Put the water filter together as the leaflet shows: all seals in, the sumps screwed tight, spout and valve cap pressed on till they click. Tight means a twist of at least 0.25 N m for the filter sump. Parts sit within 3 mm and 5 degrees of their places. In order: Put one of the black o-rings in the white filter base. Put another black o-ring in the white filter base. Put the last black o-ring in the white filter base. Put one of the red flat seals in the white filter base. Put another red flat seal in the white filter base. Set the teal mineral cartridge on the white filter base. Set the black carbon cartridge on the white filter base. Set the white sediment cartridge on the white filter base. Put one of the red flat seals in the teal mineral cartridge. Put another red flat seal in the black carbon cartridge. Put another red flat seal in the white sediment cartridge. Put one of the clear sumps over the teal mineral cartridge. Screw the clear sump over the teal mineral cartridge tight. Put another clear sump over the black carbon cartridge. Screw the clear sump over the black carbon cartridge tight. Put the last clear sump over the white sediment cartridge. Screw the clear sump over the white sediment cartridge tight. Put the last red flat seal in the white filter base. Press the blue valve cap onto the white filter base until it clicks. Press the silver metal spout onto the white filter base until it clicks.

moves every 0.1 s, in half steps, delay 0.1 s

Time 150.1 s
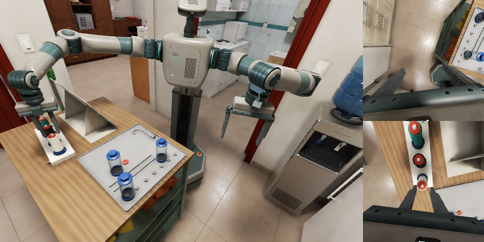C536 R358642397501600500584500555048e360556481 L568611372500600500402500522128e637564419

R599490475500456500500
R598496476501454498500e528492453
R598498478501454498500
R596496477500454500500
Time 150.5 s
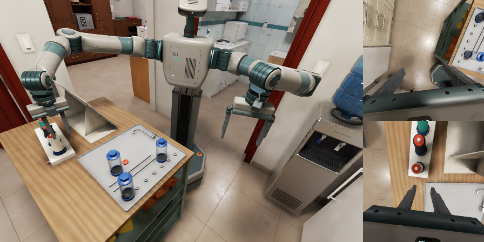C536 R374640392500600500568500574048e363555476 L569611372500600500402500522128e637564419

R598494478500454500500
R598492478500454500500
R598494478500456500500
R596494477500456500505
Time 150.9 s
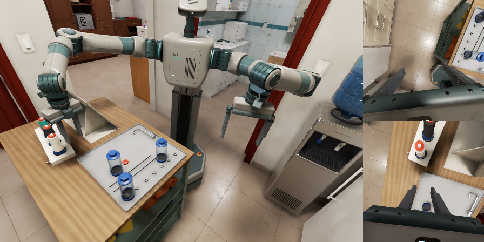C536 R392640388500600500542500591048e370553467 L569611372500600500402500522128e637564419

R597494476501456498500e543496449
R598494476501454498500e546496446
R598494476501454498500e548496447
R600494477498454499500e551496446
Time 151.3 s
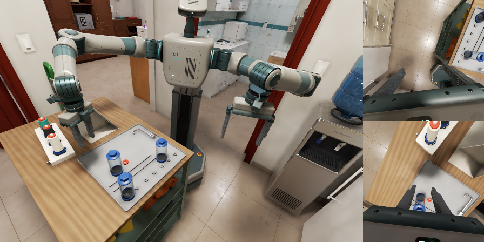C536 R407639384500600501520499598053e375552461 L569611372500600500402500522128e637564419

R599494479498456499500e552498447
R598496478498456499503e554502448
R588496480500460500500e549508454
R571502484500464500496e546512457
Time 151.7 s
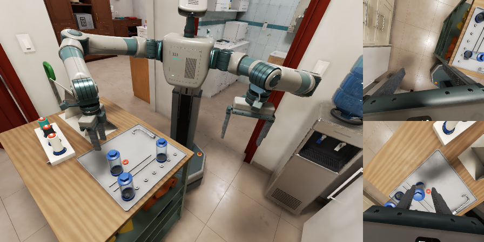C536 R426638380500600500490500599056e385551451 L569611372500600500402500522128e637564419

R547516488500476500500
R527528494
R510526498
R504516500
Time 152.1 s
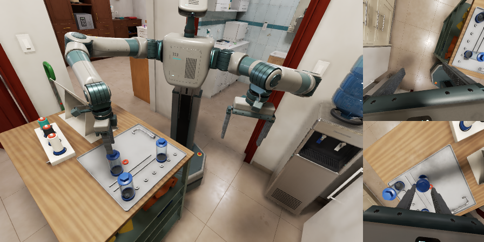C536 R434641377499600501476499597052e389553447 L569611372500600500402500522128e637564419

hold
hold
R498498504
hold
hold
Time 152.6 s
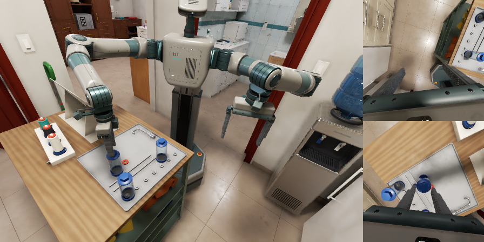C536 R435643377500600500476500597052e389554447 L569611372500600500402500522128e637564419

hold
hold
R497498503
hold
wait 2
